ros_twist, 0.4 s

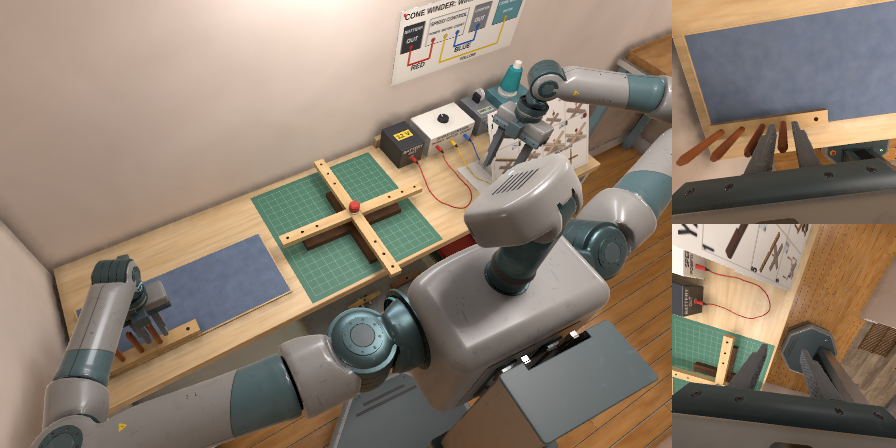R 407 -350 250, -3 14 -99, -97 -25 0, 60. L 417 586 73, 0 0 -100, 9 -100 0, 29. Base. Camera -155 410 1101, 54 -27 -80, -42 -90 3

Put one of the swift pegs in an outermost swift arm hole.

right_twist: {linear: {x: 0.000, y: 0.000, z: 0.000}, angular: {x: 0.00, y: 0.00, z: 0.00}}
right_gripper: {position: 0.060}
left_twist: {linear: {x: -0.001, y: 0.000, z: 0.004}, angular: {x: 0.00, y: 0.00, z: 0.00}}
left_gripper: {position: 0.000}
cmd_vel: {linear: {x: 0.000, y: 0.000}, angular: {z: 0.000}}
